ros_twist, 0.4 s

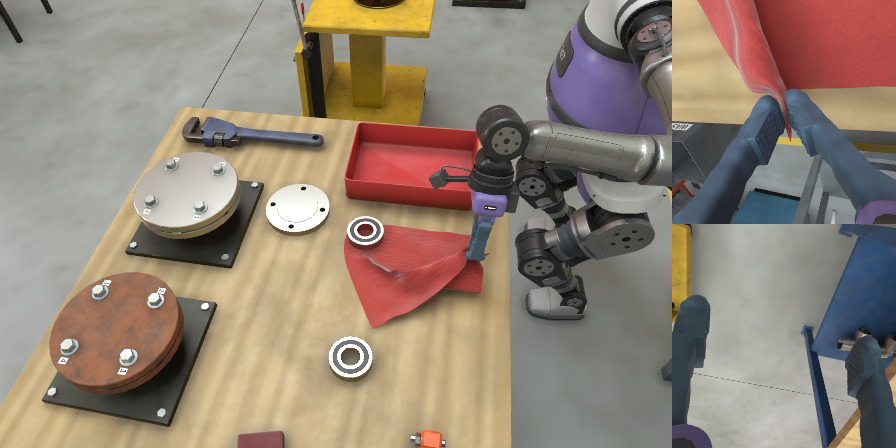R 445 6 200, 0 0 -100, 0 100 0, 100. L 372 708 82, 4 36 -93, 4 -93 -36, 2. Camera 455 1271 809, 17 -62 -77, -98 -20 -6

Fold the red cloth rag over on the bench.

right_twist: {linear: {x: 0.000, y: 0.000, z: 0.000}, angular: {x: 0.00, y: 0.00, z: 0.00}}
right_gripper: {position: 0.100}
left_twist: {linear: {x: 0.000, y: -0.126, z: -0.059}, angular: {x: 0.29, y: 0.11, z: 0.02}}
left_gripper: {position: 0.000}
